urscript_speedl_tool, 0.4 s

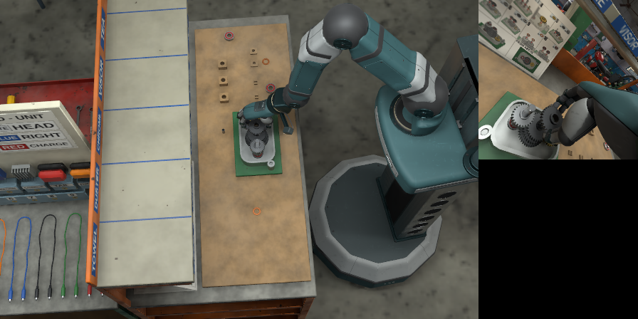R -20 1677 784, 0 100 0, -98 0 18, 45, tips 15 15 124, 24 76 126, 6 76 125. Camera 1827, -4 93 37, 100 4 0

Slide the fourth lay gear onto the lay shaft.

speedl(in_tool([0.000, 0.003, 0.023, 0.00, 0.00, 0.00]), a=5)
rq_move(174)
set_thumb([0.000, 0.000, 0.000])
set_index([0.000, 0.000, 0.000])
set_middle([0.000, 0.000, 0.000])
